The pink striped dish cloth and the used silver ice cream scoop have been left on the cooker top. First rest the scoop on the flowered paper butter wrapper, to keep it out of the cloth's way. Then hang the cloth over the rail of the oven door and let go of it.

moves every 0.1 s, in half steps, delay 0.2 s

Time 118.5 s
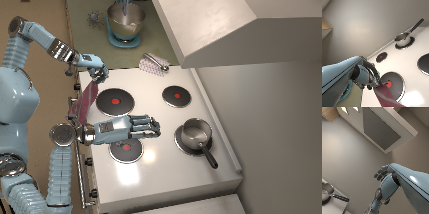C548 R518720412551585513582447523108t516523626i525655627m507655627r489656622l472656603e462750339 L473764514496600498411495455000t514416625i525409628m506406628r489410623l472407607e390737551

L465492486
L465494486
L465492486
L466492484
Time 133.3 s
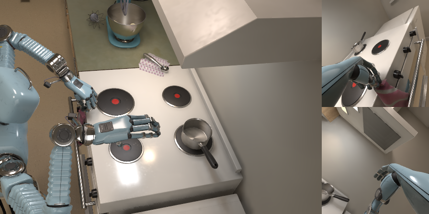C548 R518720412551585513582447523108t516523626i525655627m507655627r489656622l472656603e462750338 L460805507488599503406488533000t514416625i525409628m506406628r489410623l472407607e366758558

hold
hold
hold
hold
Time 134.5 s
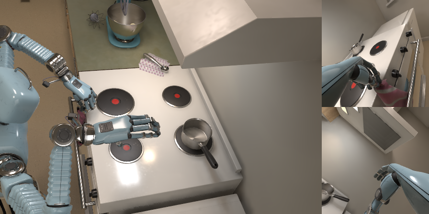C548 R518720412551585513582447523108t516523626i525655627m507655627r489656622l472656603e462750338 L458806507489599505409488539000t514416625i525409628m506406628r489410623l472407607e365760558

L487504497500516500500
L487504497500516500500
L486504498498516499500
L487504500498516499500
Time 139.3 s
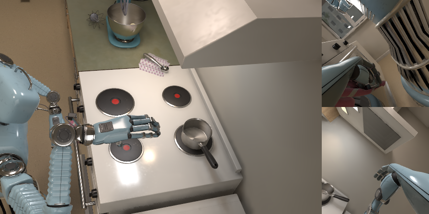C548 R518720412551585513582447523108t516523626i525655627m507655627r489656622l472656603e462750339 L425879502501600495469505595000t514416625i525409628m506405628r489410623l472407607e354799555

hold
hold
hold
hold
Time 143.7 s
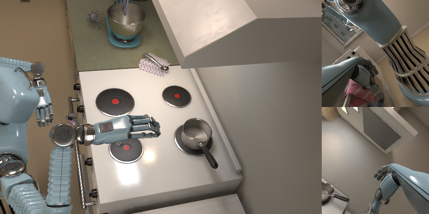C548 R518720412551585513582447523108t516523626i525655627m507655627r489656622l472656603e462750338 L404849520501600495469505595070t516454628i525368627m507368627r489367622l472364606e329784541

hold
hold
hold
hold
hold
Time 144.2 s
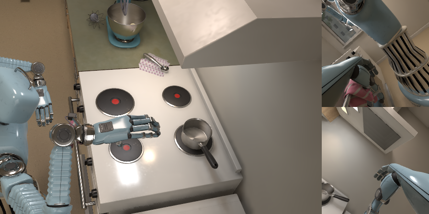C548 R518720412551585513582447523108t516523626i525655627m507655627r489656622l472656603e462750338 L404849520501600495469505595070t516454628i525368627m507368627r489367622l472364606e329784541

hold
hold
hold
hold
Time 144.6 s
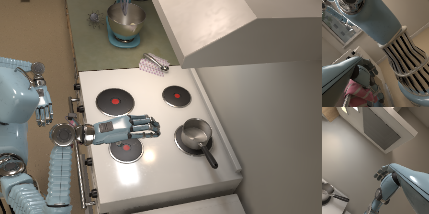C548 R518720412551585513582447523108t516523626i525655627m507655627r489656622l472656603e462750338 L404849520501600495469505595070t516454628i525368627m507368627r489367622l472364606e329784541

L500500500
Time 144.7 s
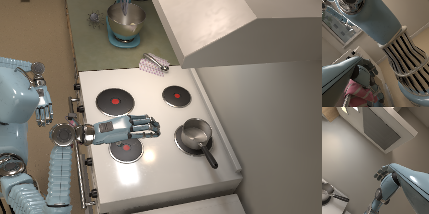C548 R518720412551585513582447523108t516523626i525655627m507655627r489656622l472656603e462750338 L404849520501600495469505595070t516454628i525368627m507368627r489367622l472364606e329784541

done
